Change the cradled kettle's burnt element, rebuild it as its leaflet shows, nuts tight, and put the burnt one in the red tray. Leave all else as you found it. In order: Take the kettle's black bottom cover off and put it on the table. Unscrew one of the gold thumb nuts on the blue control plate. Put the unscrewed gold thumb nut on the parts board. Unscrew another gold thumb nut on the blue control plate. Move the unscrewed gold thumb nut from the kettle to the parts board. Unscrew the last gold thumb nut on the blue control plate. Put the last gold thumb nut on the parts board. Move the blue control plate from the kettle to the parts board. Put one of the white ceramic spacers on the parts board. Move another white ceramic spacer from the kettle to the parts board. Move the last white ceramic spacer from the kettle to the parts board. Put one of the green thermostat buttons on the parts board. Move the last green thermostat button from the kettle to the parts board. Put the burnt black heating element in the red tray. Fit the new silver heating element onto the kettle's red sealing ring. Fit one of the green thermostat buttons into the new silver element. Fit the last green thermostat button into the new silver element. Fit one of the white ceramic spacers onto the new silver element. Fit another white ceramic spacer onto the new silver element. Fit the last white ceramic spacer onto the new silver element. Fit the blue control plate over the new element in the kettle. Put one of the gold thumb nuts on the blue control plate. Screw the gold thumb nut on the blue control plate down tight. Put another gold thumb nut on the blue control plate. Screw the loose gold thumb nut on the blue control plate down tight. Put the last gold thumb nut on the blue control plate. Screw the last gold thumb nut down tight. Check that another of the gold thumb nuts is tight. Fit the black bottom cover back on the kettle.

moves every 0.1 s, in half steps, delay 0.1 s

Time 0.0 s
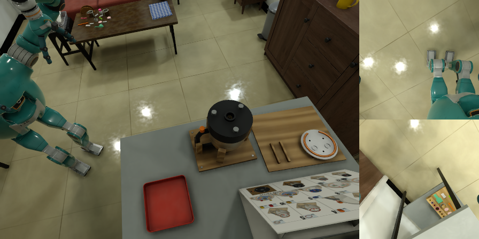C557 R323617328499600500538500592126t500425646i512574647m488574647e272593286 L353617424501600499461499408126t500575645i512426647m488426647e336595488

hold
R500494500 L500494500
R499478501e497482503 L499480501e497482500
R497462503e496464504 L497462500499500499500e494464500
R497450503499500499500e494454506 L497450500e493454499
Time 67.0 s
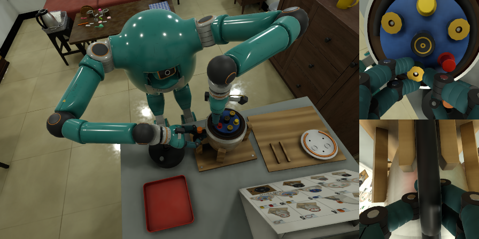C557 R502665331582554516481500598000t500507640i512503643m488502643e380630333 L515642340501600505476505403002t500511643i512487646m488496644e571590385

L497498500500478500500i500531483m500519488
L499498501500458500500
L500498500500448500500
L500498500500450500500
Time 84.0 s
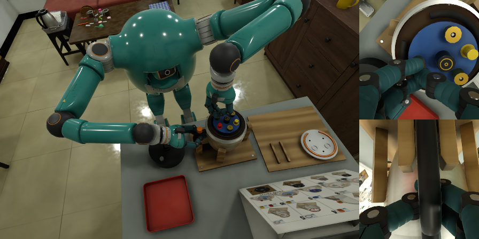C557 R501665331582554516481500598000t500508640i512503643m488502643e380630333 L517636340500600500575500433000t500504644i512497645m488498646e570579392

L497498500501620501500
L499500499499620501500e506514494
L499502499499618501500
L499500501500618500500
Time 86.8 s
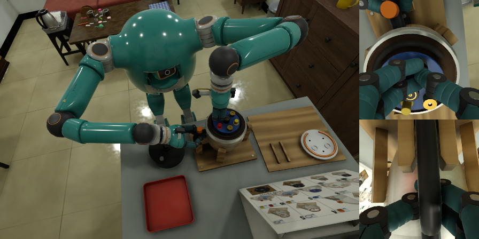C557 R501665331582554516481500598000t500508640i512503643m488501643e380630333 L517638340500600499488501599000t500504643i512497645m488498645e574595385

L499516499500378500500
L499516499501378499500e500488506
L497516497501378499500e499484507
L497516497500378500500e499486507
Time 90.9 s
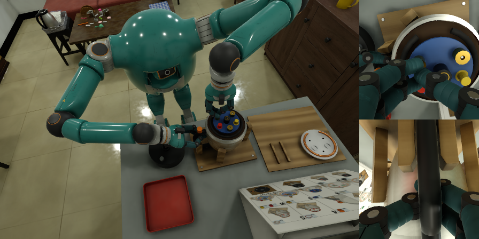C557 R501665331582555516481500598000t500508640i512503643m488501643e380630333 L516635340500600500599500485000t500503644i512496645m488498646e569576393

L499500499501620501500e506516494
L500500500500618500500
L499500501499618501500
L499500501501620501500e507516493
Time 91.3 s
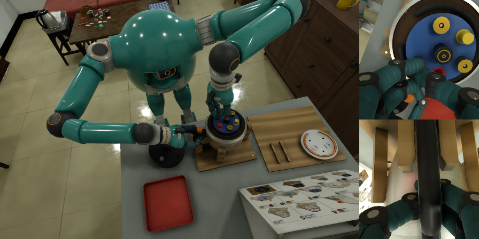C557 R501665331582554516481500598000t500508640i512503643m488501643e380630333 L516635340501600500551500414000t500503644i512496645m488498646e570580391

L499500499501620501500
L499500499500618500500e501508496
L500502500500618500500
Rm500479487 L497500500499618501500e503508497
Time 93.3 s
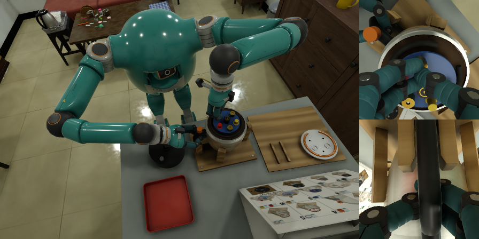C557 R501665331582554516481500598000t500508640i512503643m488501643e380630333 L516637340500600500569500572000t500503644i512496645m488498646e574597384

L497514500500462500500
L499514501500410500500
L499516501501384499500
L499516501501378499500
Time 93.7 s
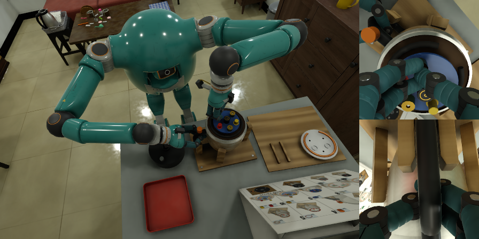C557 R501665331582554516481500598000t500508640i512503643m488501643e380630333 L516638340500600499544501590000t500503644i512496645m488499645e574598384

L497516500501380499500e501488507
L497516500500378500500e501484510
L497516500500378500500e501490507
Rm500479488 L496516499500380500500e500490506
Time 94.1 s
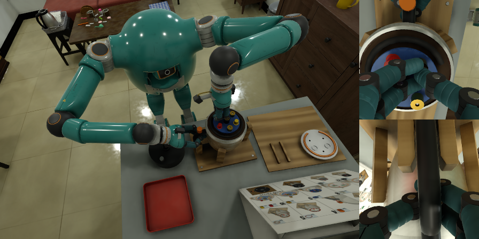C557 R501665331582554516481500598000t500508640i512503643m488501643e380630333 L517638340500600499457501591000t500503644i512496645m488499645e574594386

L496516499500380500500e500490506
L497516497500378500500e500490506
L496516496500378500500e500490506
L496516496500378500500e499490504
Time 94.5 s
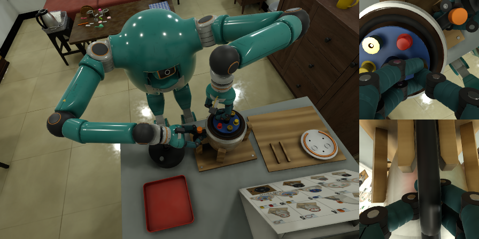C557 R501665331582554516481500598000t500508640i512503643m488501643e380630333 L517638341500600500406500535000t500503644i512496645m488499645e574592387

L497516494500380500500e499490504
L499516496500378500500e497488506
L499516496499378499500e497488506
L500516494500378497500e497490503
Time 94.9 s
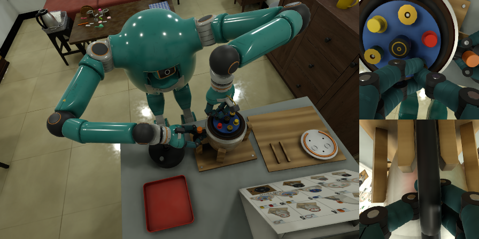C557 R501665331582554516481500598000t500508640i512503643m488501643e380630333 L516638341499600499420499440000t500503644i512496645m488498645e573588389

L500516494501378499500e497494500
L500516494501378499500e497496500
L501516496500378497500
L501516496500378497500
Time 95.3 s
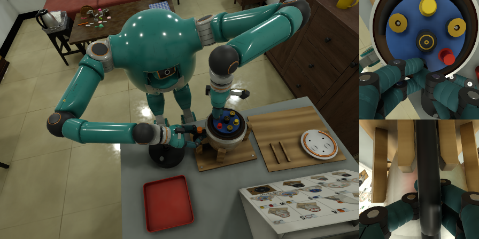C557 R501665331582554516481500598000t500508640i512503643m488501643e380630333 L516638340500600500496500400000t500503644i512496645m488498645e572585389

L501516496500378497500
L503516497501378499500e496488504
L503516497501378499500e494484506
L501516499501378499500e493484504
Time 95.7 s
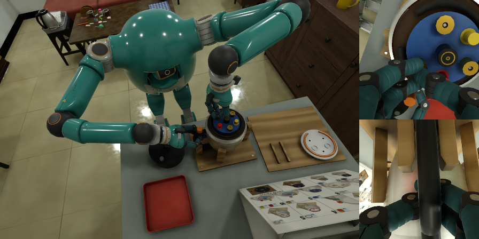C557 R501665331582554516481500598000t500508640i512503643m488501643e380630333 L516638340500600499575500434000t500503644i512496645m488498645e571582391

L503516500501378499500e493486504
L503516500501382499500e494490503
L503516500503410497500e496492501
L501516501503442500500
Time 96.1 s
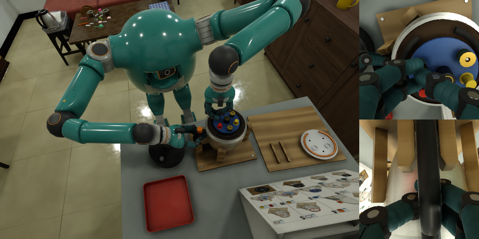C557 R501665331582554516481500598000t500508640i512503643m488501643e380630333 L516638340500600499599500513000t500503644i512496645m488498645e570579392

L501516501503460500500
L501516501503466500500
L501516501501466499500
L501516501501464499500e494490503
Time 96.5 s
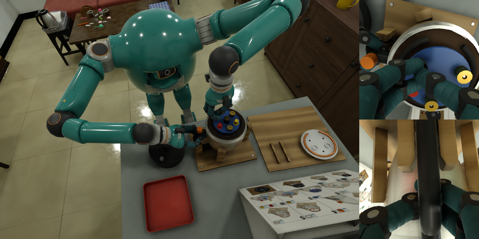C557 R501665331582554516481500598000t500508640i512503643m488501643e380630333 L516638340500600499591500541000t500503644i512496645m488498645e570578392

L499516501503466500500e477460514
L500506503503474500500e473452518
L501492501
L501488501
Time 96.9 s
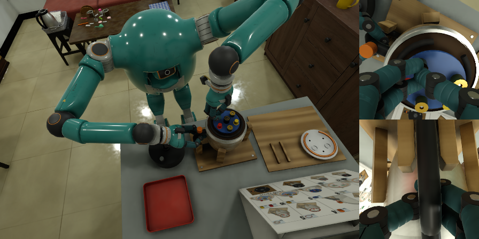C557 R501665331582554516481500598000t500508640i512503643m488501643e380630333 L516638340500600500582500558000t500503644i512496645m488498646e566570395

Lm500506497
L497496500
hold
hold
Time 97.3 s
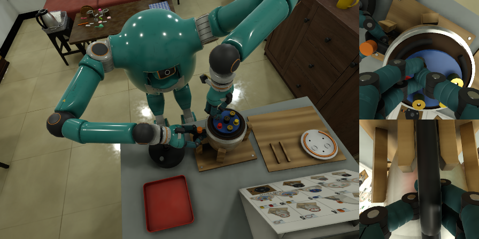C557 R501665331582554516481500598000t500508640i512503643m488501643e380630333 L516636340500600500581500558000t500503644i512496645m488498646e566570395

L500498500500534500500
L500494500501584501500e513524490
L500496500501612501500
L499498499500618500500
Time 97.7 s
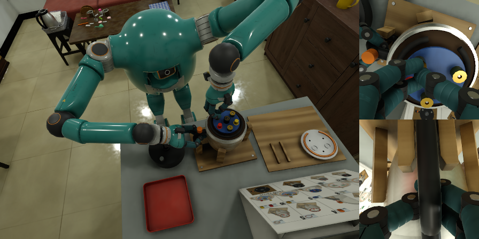C557 R501665331582554516481500598000t500508640i512503643m488501643e380630333 L516635340500600501598500522000t500503644i512496645m488498646e568574394

L497500500500620500500
Rm500479487 L497500500501620501500
L500500500501620501500
L500500500499620501500e507514496
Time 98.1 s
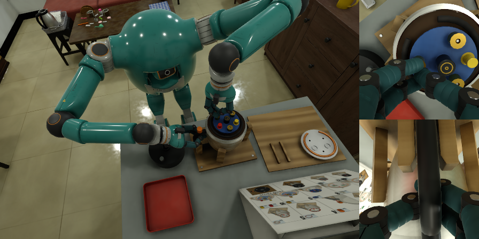C557 R501665331582554516481500598000t500508640i512503643m488501643e380630333 L516635340500600500584500447000t500503644i512496645m488498646e569578392

Rt500526477 L499500501500618503500
L497500500501618501500
L499502499500620500500e504514493
L499500499500620500500
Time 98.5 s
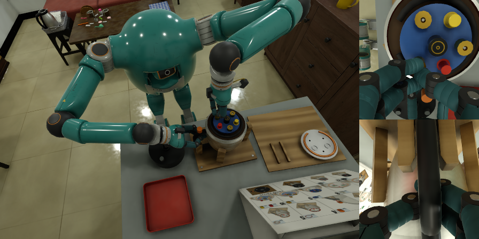C557 R502665331582554516481500598000t500508640i512503643m488501643e380630333 L516635340500600500500500400000t500503644i512496645m488498646e571582390

L499500501500620500500e504510496
L500500500501620501500
L499500499500620503500e504512496
L499502499500620503500
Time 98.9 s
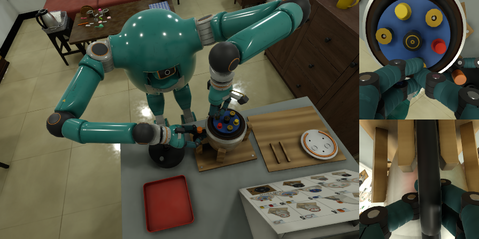C557 R501665331582554516481500598000t500508640i512503643m488501643e380630333 L516635340500600500422500438000t500503644i512496645m488498646e572585389

L499500501500620500500
L499500501500620500500e501514493
L497500500500620500500
L499498499500620500500
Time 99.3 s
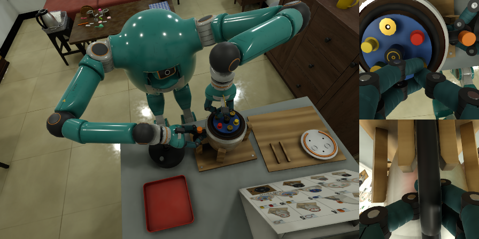C557 R501665331582554516481500598000t500508640i512503643m488501643e380630333 L516635340500600500403500522000t500503644i512496645m488498646e573589388

L499500499501620501500e503512494
L500500500501618501500
L499500501501620501500
L497500500501620501500e501516493
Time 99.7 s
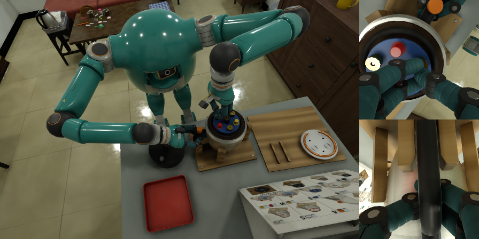C557 R501665331582554516481500598000t500508640i512503643m488501643e380630333 L516635340500600500457500590000t500503644i512496645m488498646e573592386

L499504499500620500500
L499512499500618500500
L499516501501584501500
L499518501
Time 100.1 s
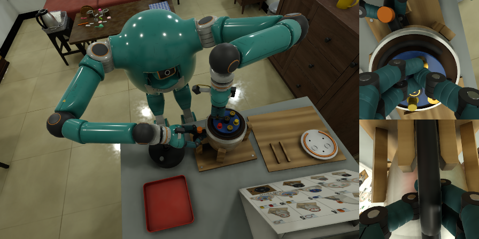C557 R501665331582554516481500598000t500508640i512503643m488501643e380630333 L516636340500600500533500594000t500503644i512496645m488498646e574595385

L499514499500476500500e501494504
L500514500500428500500
L500516500500400500500
L499516501501392499500
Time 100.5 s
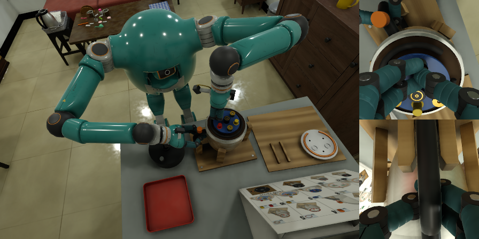C557 R501665331582554516481500598000t500508640i512503643m488501643e380630333 L516638340499600499515501599000t500503644i512496645m488498645e574595386

L497516500501394499500e499490504
L497516500501394499500e500490506
L499516499501392499500e500490506
L499516499500392500500e500490506
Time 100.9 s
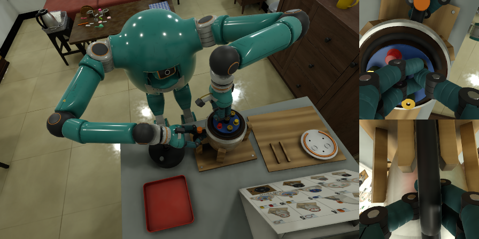C557 R501665331582554516481500598000t500508640i512503643m488501643e380630333 L516638340500600499449500586000t500503644i512497645m488498645e574592386

L499516499500392500500e500490506
L497516497500392500500e499492504
L497516497501392499500e497492503
L497516497501394499500e497490503
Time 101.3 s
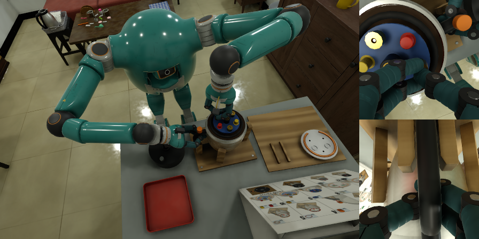C557 R501665331582554516481500598000t500508640i512503643m488501643e380630333 L516638340500600499401500515000t500503643i512497645m488498645e573589388

Rm500479488 L499516496500392500500e499490504
L499516496499392499500e499490504
L499516496500394497500m500508498e497492503
L499514496501394499500t500498499i500502499m500505499e497492503
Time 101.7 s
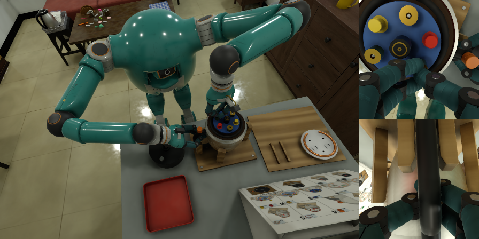C557 R501665331582554516481500598000t500508640i512503643m488501643e380630333 L516638340500600499419500441000t500503643i512496645m488498645e572586389

L499504496500424500500t500497499m500504499e497492503
L501492496500464500500t500496498i500503499
L500488497t500494498i500504499m500505498
Lt500493497i500505498m500506497
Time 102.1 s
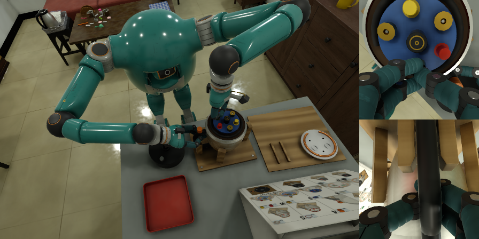C557 R502665331582554516481500598000t500508640i512503643m488501643e380630333 L516637340500600500452500412000t500503644i512496645m488498646e572584390

L497496500m500507497
Li500506498
hold
L500494500501512499500t500496497i500503498m500504497
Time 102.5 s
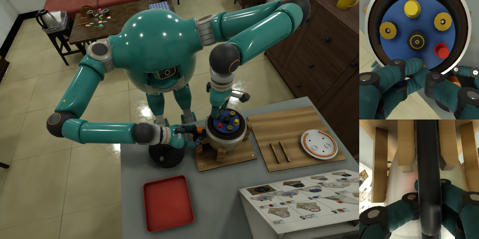C557 R501665331582554516481500598000t500508640i512503643m488501643e380630333 L516636340500600500453500412000t500503644i512496646m488498646e572584390

L500486500503528497500t500504500i500496500m500495500
L499484499504548496500t500512501i500489501m500488501
L500490500506564494500t500513502i500488501m500487501
L500494500504552496500i500491501
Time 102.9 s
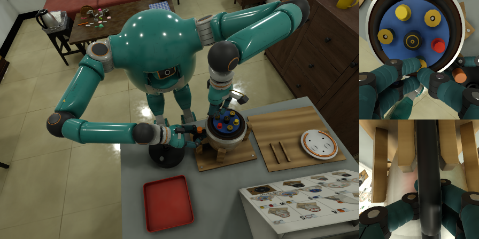C557 R501665331582554516481500598000t500508640i512503643m488501643e380630333 L517633340503600502426504433006t500512645i512489646m488489646e570584388

L499498501503522497500
Lt500502500
L497500500500500500500
L499500499500502500500t500498500i500501500m500501500e499492504
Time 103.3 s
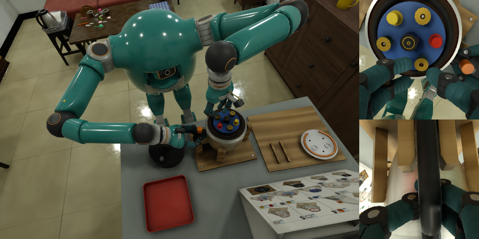C557 R501665331582554516481500598000t500508640i512503643m488501643e380630333 L517633340505600503420506440015t500517645i512484646m488484646e570585387

L497500500500530500500t500495500i500505500m500505500
Rm500479487 L497500500499572501500
L499502501500596503500t500495500i500505500m500505500
L499502501500602503500t500495500i500505500m500505500e508514500
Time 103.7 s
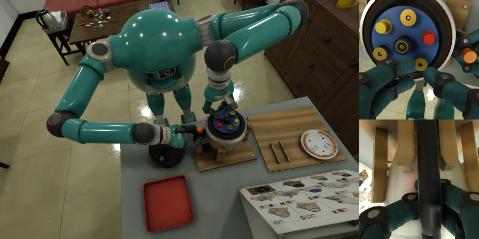C557 R502665331582554516481500598000t500508640i512503643m488501643e380630333 L516633340505600501404505472007t500513645i512488647m488488647e570585387

L497504500500604503500t500495500i500505500m500505500
L497504500501604501500t500495500i500505500m500505500
L500504500503602503500t500499500i500501500m500501500e507514499
L500504500503604503500t500496498i500503499m500503499
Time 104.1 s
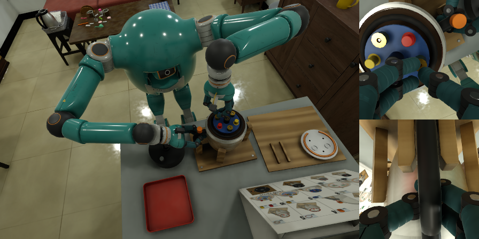C557 R501665331582554516481500598000t500508640i512503643m488501643e380630333 L516634340503600498417503555000t500507645i512494647m488494647e572589387

L497504500501604501500t500492496i500506497m500506497
L497504500501602501500t500489495i500509496m500508496
L499504499501602501500t500491496i500507497m500507497e504516496
L500504500501604501500
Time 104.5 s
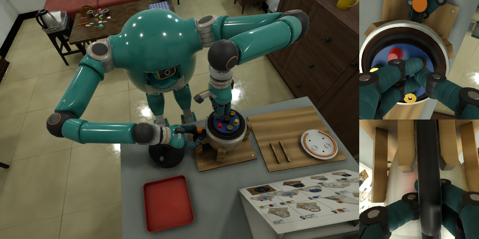C557 R502665331582554516481500598000t500508640i512503643m488501643e380630333 L516635340500600498479502598000t500503644i512496645m488496645e574593386

L500502500503604500500e501512496
L499502499503602500500
L497502500503604500500
L497502500501602499500
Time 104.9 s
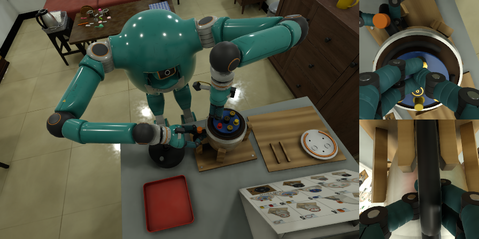C557 R501665331582554516481500598000t500508640i512503643m488501643e380630333 L516635340499600499545501589000t500503644i512496645m488496645e574596385

L500502500501572499500
L500500500500532500500
hold
L497500500
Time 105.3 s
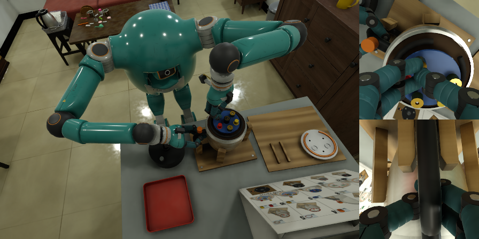C557 R501665331582554516481500598000t500508640i512503643m488501643e380630333 L516636340500600500578500562000t500503644i512496645m488496645e574599383

hold
hold
L499504501
L499510501501500499500
L500516500
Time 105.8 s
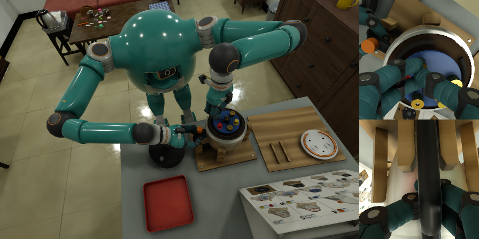C557 R502665331582554516481500598000t500508640i512503643m488501643e380630333 L516637340500600500578500562000t500503644i512496645m488496645e574599383

L500518500500492500500
L499514501500452500500
L500516500501412499500
L500516500501392499500
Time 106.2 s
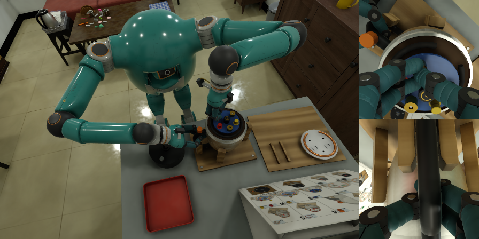C557 R501665331582554516481500598000t500508640i512503643m488501643e380630333 L516638340500600500554500584000t500503644i512496645m488496645e574599383

L500516500501386499500e503488509
L500516500501386499500e503488509
L500516500501388499500e503488509
L500516500501388499500
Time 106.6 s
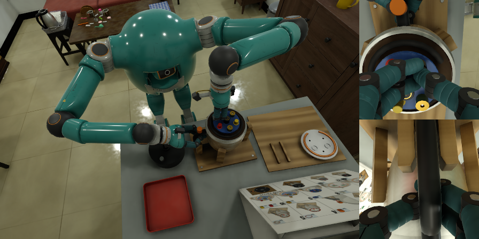C557 R501665331582554516481500598000t500508640i512503643m488501643e380630333 L516638340500600500483500599000t500503644i512496645m488496645e574596384

L500516500501386499500
Rm500479488 L500516500500386500500
L500516500500386500500e503490509
L499516501501386499500e500484508
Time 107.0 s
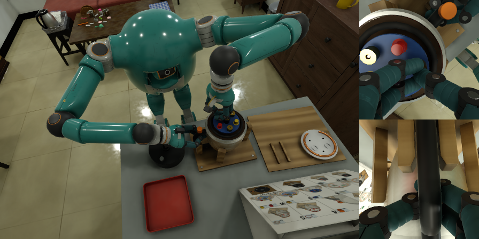C557 R501665331582554516481500598000t500508640i512503643m488501643e380630333 L516638340499600499415500553000t500503644i512496645m488496645e574594386

L499516501501388499500
L500516500501386499500
L500516500501386499500
L500516500501388499500e497488506
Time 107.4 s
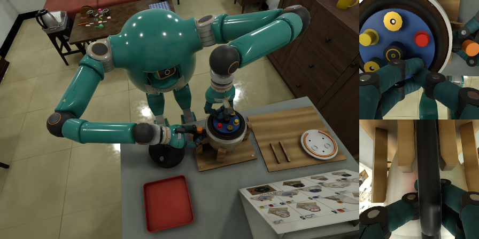C557 R501665331582554516481500598000t500508640i512503643m488501643e380630333 L516638340499600499407499463000t500503643i512496645m488496645e574590388

L500516500501388499500e497486506
L500516500501386499500e499490504
L500516500501386499500e499490504
L500516500501386499500e496488504
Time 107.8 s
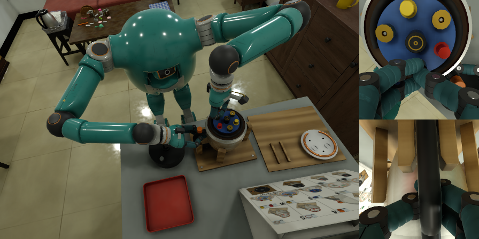C557 R501665331582554516481500598000t500508640i512503643m488501643e380630333 L516638340500600499465499406000t500503643i512497645m488496645e573586389

L500514500501394499500
L500502500501432499500
L500490500
L499488499
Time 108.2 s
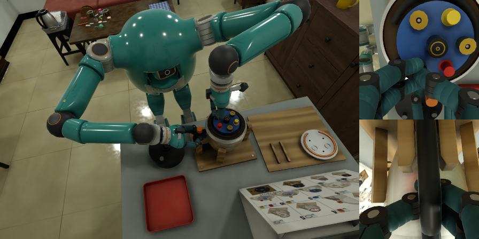C557 R502665331582554516481500598000t500508640i512503643m488501643e380630333 L516637340500600500515500401000t500503644i512496645m488496645e572584390

L497492500
hold
hold
L499496499501546501500
